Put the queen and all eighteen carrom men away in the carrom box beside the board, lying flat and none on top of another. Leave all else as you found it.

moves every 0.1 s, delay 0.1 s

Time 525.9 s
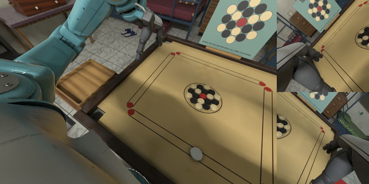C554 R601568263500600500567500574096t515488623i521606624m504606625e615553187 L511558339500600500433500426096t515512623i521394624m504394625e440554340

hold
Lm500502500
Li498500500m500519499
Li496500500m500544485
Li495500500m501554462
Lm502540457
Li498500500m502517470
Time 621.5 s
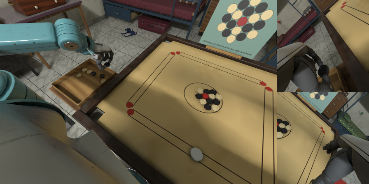C554 R601567263500600500567500574096t515488623i521606624m504606625e615553187 L458593358500600500458500409014t517474606i518434608m507456565e384537300

L446506502500503500500
L447507501500503501500e487498459
L450514499
L456525499
L468535499e498503487
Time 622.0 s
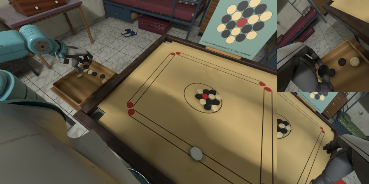C554 R601568263500600500567500574096t515488623i521606624m504606625e615553187 L431600358500600500454500411014t517474606i518434608m507456565e378537280

L483538500
L494536500
L499530500
L500522500e501509506
L500515500
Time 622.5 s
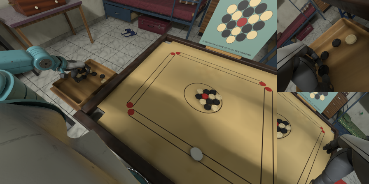C554 R601568263500600500567500574096t515488623i521606624m504606625e615553187 L426617358500600500455500411014t517474606i518434608m507456565e378541282

L500510500
L500507500
hold
L500501500
hold
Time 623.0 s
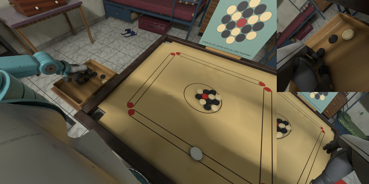C554 R601569263500600500567500574096t515488623i521606624m504606625e615553187 L427621358500600500455500411014t517474606i518434608m507456565e379542283

hold
hold
Lt500499500i500503499
Lt500501500i500501500
Li500499500
Lt500502500i500498500
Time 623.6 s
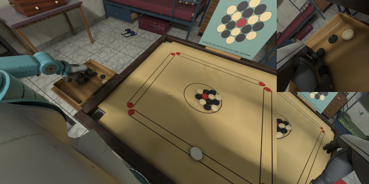C554 R601569263500600500567500574096t515488623i521606624m504606625e615553187 L427621358500600500455500411016t517475607i518433608m507456565e378542283

Lt500502500i500497500
Lt500503500i500497500
Lt499504500i499494500m500501503
Lt499502500m500501505
Lm500500506
Li499498500m500500505
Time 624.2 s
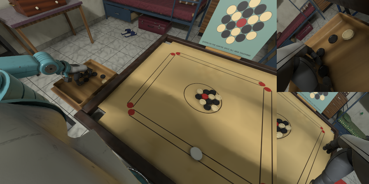C554 R601569263500600500567500574096t515488623i521606624m504606625e615553187 L427621358500600500455500411022t516479607i517427608m507457569e378542283

Li499499499m500500504
hold
Li500501500
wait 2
L500497500i500501500
L499492500
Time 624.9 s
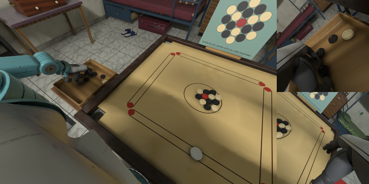C554 R601569263500600500567500574096t515488623i521606624m504606625e615553187 L427621358500600500455500411022t516479607i516427608m507457574e378542283

L499486500
L500480500500501500500
L501473500e499493492
L503467501
L512463500
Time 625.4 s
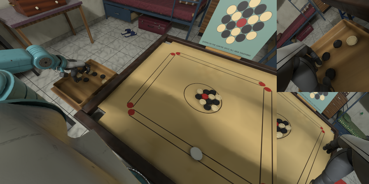C554 R601568263500600500567500574096t515488623i521606624m504606625e615553187 L426609358500600500454500411022t516479607i517427608m507457574e378537279

L524462498
L537471495500502500500e502500513
L547481495500503500500
L550489495500504500500
L551494493500505500500t500502500i500498500
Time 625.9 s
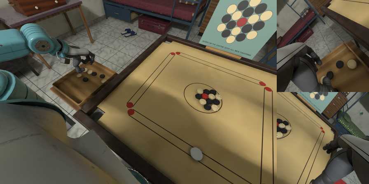C554 R601568263500600500567500574096t515488623i521606624m504606625e615553187 L443595356500600500451500413022t516479607i517427608m507457574e379536288

L553496493500507499500e514504538
L553497492500508499500
L553498493500508500500
L553499493500508500500
L553500492500509500500
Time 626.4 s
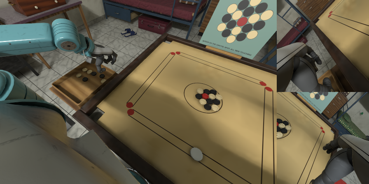C554 R601567263500600500567500574096t515488623i521606624m504606625e615553187 L471592352500600500440500420025t516481607i516425608m507457574e390537310

L553500492500510500500
L552499492500510499500
L552500492500510499500e540496535
L551500491500510500500
L551500491500510500500
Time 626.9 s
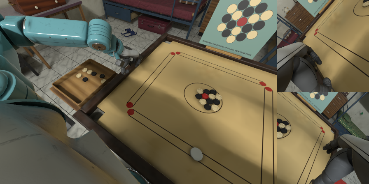C554 R601568263500600500567500574096t515488623i521606624m504606625e615553187 L499593348500600500427500431025t516481607i516425608m507457574e411537331

L552501491500510500500e547498525
L553500491500509499500
L552499490500508499500
L551501489500508499500e550498514
L552501489500507500500
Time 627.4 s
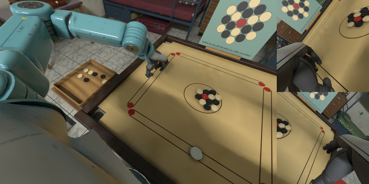C554 R601569263500600500567500574096t515488623i521606624m504606625e615554187 L527594344500600500417499444025t516481607i516425608m507457574e437536342

L552500490501506500500
L552501489501505499500
L551503489500504499500
L552505489e551502495
L551507489500501499500
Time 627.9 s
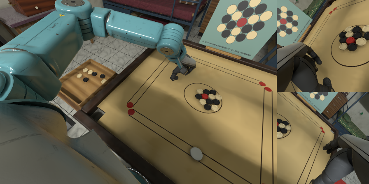C554 R601568263500600500567500574096t515488623i521606624m504606625e615553187 L554594338499600500412499453025t516481607i516425608m507457574e465536342

L546510490
L538515492
L525520495
L513523497
L504521499e506509496
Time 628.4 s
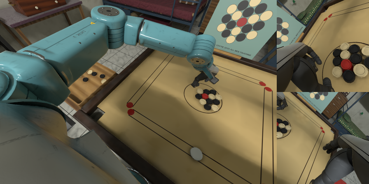C554 R601568263500600500567500574096t515488623i521606624m504606625e615553187 L574601333500600500412500453025t516481607i516425608m507457574e482542337

L500516500
L499508501
hold
hold
hold
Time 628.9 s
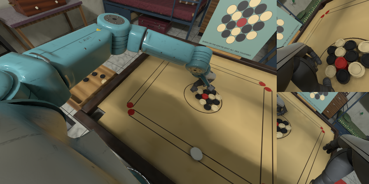C554 R601568263500600500567500574096t515488623i521606624m504606625e615553187 L574607333500600500412500453025t516481607i516425608m507457574e482544336

L501505499
L501510498
L501511498
L500507500
L500505500
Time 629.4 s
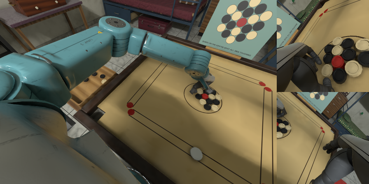C554 R601568263500600500567500574096t515488623i521606624m504606625e615553187 L575611333500600500412500453025t516481607i517425608m507457574e483546336

L501503499
L502501497
L501500496
L501501497
L501501498
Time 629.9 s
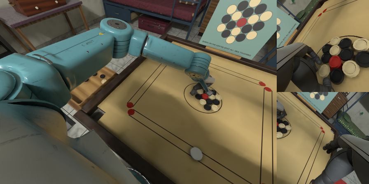C554 R601568263500600500567500574096t515488623i521606624m504606625e615553187 L575612332500600500412500453025t516481607i517425607m507457574e484547335

hold
hold
Lt500498500i500502501
Lt501496500i501505501
hold
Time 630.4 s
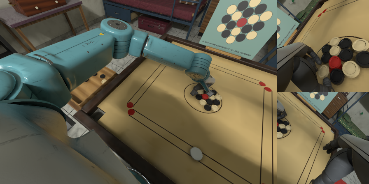C554 R601568263500600500567500574096t515488623i521606624m504606625e615553187 L575612331501600500412500453022t516479607i517427608m507457574e484547335

Li500505500
Li500505500
Lt500497500i500505500
Li500502500
Lt500500499i500501499
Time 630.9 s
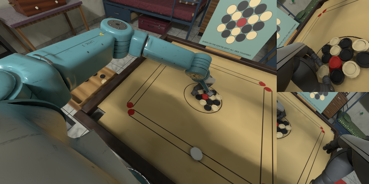C554 R601568263500600500567500574096t515488623i521606624m504606625e615553187 L575612331500600500412500453016t517476607i517433608m507457574e484547335

L500499500t500498499i501503499m500500497
L500496500t500498499
L500492500t500497499i500504499m500500497
L500490501i500503499m500500497
L500488500t500499499m500500497
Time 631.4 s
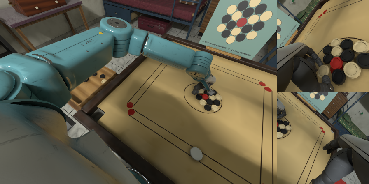C554 R601568263500600500567500574096t515488623i521606624m504606625e615553187 L575609331500600500412500453015t517475606i517433608m507456570e483545336

L500486500m500500497
L497482501
L491477502e491484506
L480476503
L468479507
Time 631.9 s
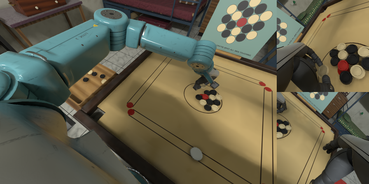C554 R601568263500600500567500574096t515488623i521606624m504606625e615553187 L571599332500600500412500453015t517475606i517433608m507456567e479539338

L458484509
L450490511500499501500
L446494512500498501500e448493508
L445496512500497501500t500498500
L445498511499496501500i500504499
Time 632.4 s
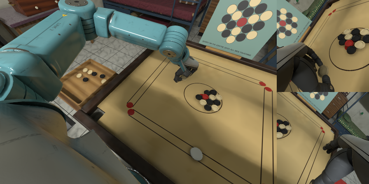C554 R601568263500600500567500574096t515488623i521606624m504606625e615553187 L545593337500600501413501451015t517475606i517433608m507456567e453535343

L445499512499496500500i501505499m500499498
L445499512500495500500
L445499512500494501500e445498486
L444500512499494501500t500497498m500500499
L444501512499494501500
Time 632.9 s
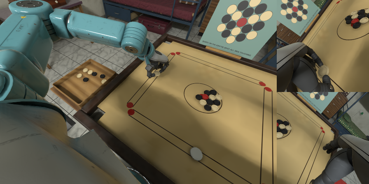C554 R601568263500600500567500574096t515488623i521606624m504606625e615553187 L516593344501600500418501443015t517475607i518434608m507455565e423536337

L444502512500493501500t500499499i500503499
L446500512500493501500t500499499m500500501
L446499511500494500500
L446500512500494500500t500499499m500500502
L445501512500494501500e461505458
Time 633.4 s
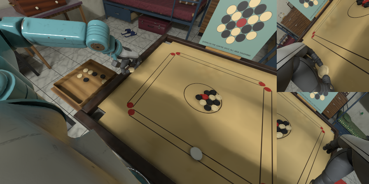C554 R601568263500600500567500574096t515488623i521606624m504606625e615553187 L487593350501600500425501433015t517475607i517434608m507456566e397537319

Re501500501 L445502512499494501500m500501502
L446502512499494500500e471504457
L444501512500495500500
L444505512500496501500
L446507513500497501500e485500465
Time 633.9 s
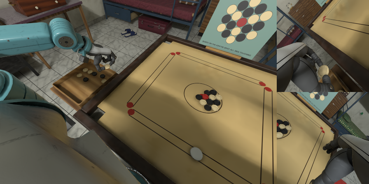C554 R601568263500600500567500574096t515488623i521606624m504606625e615553187 L458594356500600500432500427015t517475607i517434608m507457568e382537297

L449513512500498500500t500498499i501504498m500499499
L454524511500498500500m500499498
L466534508e497503491
L482539504m500500498
L493537501
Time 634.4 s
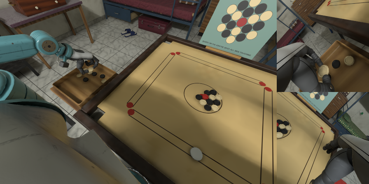C554 R601568263500600500567500574096t515488623i521606624m504606625e615553187 L438608361501600500434500425015t518475607i518434608m507456566e380539289

L498532500
L500524499e503505507
L500516499t499499499i500503499
L500510500m500500501
L500506500m500500502
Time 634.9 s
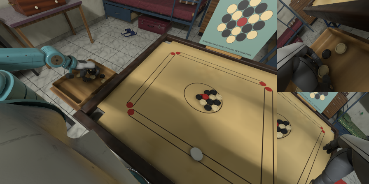C554 R601567263500600500567500574096t515488623i521606624m504606625e615553187 L437619360500600500434500425015t517475607i517433608m507456565e381539292

L500504500
Lm500500502
hold
hold
Lt500499500i500502500
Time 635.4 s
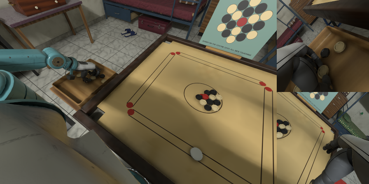C554 R601567263500600500567500574096t515488623i521606624m504606625e615553187 L437620360500600500434500425015t517475607i517433608m507456568e381539293

Lt501500500i500501500m500500499
Lt500501500i500499500
Lt500502500i500498500
Lt499503500i500497500
Lt499503500i499497500
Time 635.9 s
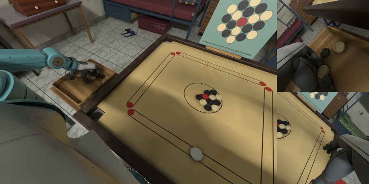C554 R601567263500600500567500574096t515488623i521606624m504606625e615553187 L437620360500600500434500425018t517477607i517432608m507456567e381539293

Lt499503500i499496500
Lt500501500
Li500497500
hold
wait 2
L500497500
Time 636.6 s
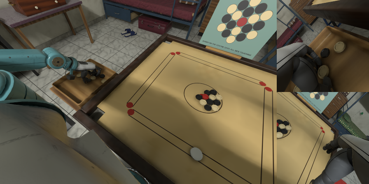C554 R601567263500600500567500574096t515488623i521606624m504606625e615553187 L437620360500600500434500425023t517479607i517427608m507456567e381539293

L500493500
L500486500m500500503
L500479500i500501500m500501505
L500470500m500501505e496498489
L504464499m499500504
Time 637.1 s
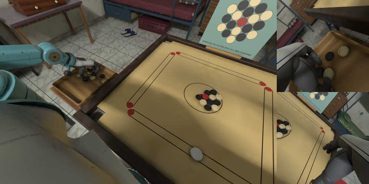C554 R601568263500600500567500574096t515488623i521606624m504606625e615553187 L437611360500600500434500425022t517479607i517427608m507457572e380538289

L514461497
L527463495
L540471492m500500501e505500515
L549482489t499502500i499497500
L554490488
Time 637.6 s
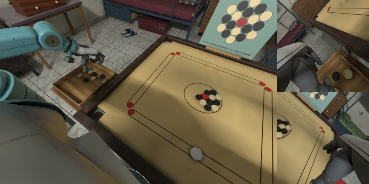C554 R601568263500600500567500574096t515488623i521606624m504606625e615553187 L453595357500600500434500425023t517480607i517427608m506456574e381537294

L554494487500499500500i500498500
L554497487
L555498487500499499500
L555499487500499499500
L555500486500498500500
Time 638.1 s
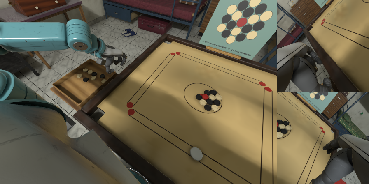C554 R601568263500600500567500574096t515488623i521606624m504606625e615553187 L482593350500600500435500424025t516481607i517425608m506457574e395537316

L554500486
L554500485500499500500e552497541
L554500485500499499500
L553500485500498499500
L553501484
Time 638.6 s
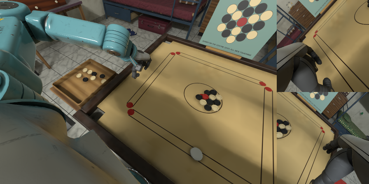C554 R601568263500600500567500574096t515488623i521606624m504606625e615553187 L510593343500600500438500422025t516481607i517425608m506457574e423535337

L553500484500499500500
L554500484500499500500
L554501483e563498506
L554501482
L554500483501499499500
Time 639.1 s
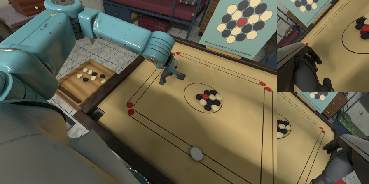C554 R601568263500600500567500574096t515488623i521606624m504606625e615553187 L539593334500600500439499421025t516481607i517425608m506457574e456536343

L554503483
L553504483e555503487
L549508482
L543511484
L532519488
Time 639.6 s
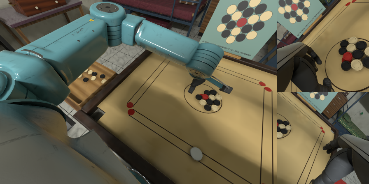C554 R601568263500600500567500574096t515488623i521606624m504606625e615553187 L566597325500600500440500420025t516481607i517425608m506456574e484539336

L520524493e520512489
L509524497
L503521499
L500517500500500500500
L499514500
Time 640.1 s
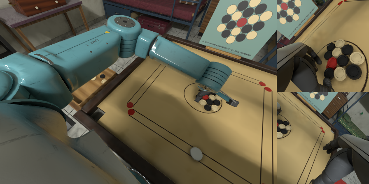C554 R601568263500600500567500574096t515488623i521606624m504606625e615553187 L571608323500600500440500420025t516481607i517425608m506456574e490545332

L500510500
L500508500
L501506500
L501504500
hold
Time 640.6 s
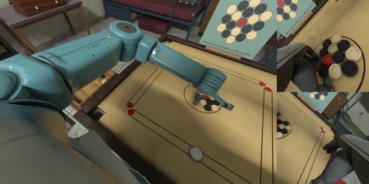C554 R601568263500600500567500574096t515488623i521606624m504606625e615553187 L571612323500600500440500420025t516481607i517425607m506456574e490547332

hold
Lt501498499i500503500
Lt501495499i500505500
hold
Li500505500
Lt500499500i500504500
Lt500498501i500504501
